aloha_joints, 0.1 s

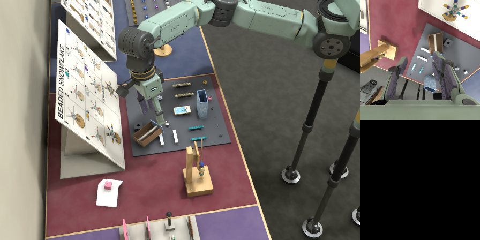R joints 20 104 -83 64 -72 104 25, 806 158 156, -12 8 -99, 38 -92 -12, 59. Torso joints 616. Base. Camera 878 1019 1110, -11 -65 -75, -98 17 0
[0.352, 1.810, -1.443, 1.113, -1.260, 1.813, 0.433, 0.49, 0.616, 0.000, 0.000, 0.000]

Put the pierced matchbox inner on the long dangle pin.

[0.307, 1.737, -1.482, 0.973, -1.298, 1.799, 0.225, 0.49, 0.616, 0.000, 0.000, 0.000]
